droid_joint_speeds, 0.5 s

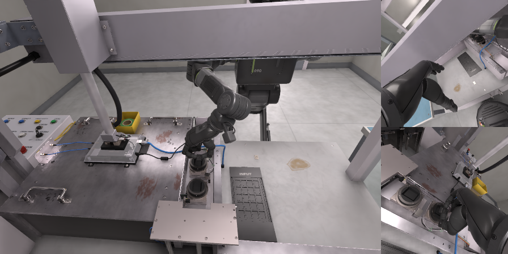R joints 102 21 -99 47 -115 105 -70, 639 -315 990, 0 0 -100, 1 -100 0, 5, tips 17 32 107, 19 59 108, 6 45 64, -10 42 57, -22 41 52. L joints 136 10 -64 99 100 -115 92, 302 -24 1278, 0 0 -100, -100 0 0, 96, tips 15 12 123, 21 -106 124, 4 -106 125, -13 -107 122, -28 -104 102. Torso joints 260. Camera 1096 -268 1488, -78 -11 -62, -9 99 -6

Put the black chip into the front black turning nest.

[-0.02, 0.01, 0.00, 0.01, 0.00, -0.01, 0.03, 1.00, 0.000, 0.000, 0.000, 0.000, 0.000, 0.000, 0.000, 0.000, 0.000, 0.000, 0.000, 0.000, 0.000, 0.000, 0.000, 0.00, 0.00, 0.00, 0.00, 0.00, 0.00, 0.00, 0.00, 0.000, 0.000, 0.000, 0.000, 0.000, 0.000, 0.000, 0.000, 0.000, 0.000, 0.000, 0.000, 0.000, 0.000, 0.000, 0.000]
